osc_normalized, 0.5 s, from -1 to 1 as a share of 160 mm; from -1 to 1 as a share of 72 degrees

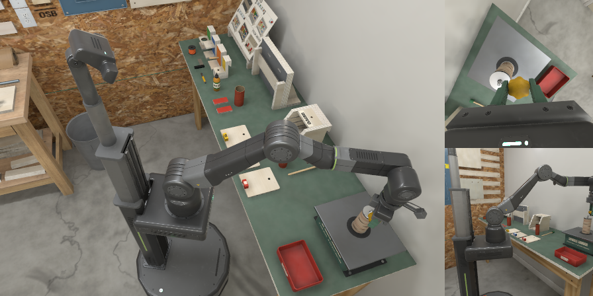R 754 -72 291, 0 0 -100, -41 -91 0, 42. Base. Camera 288 -621 1288, -7 61 -79, 99 13 2

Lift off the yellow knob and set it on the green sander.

[-0.111, -0.396, -0.455, 0.001, 0.003, -0.259, 0.34, 0.000, 0.000, 0.000]
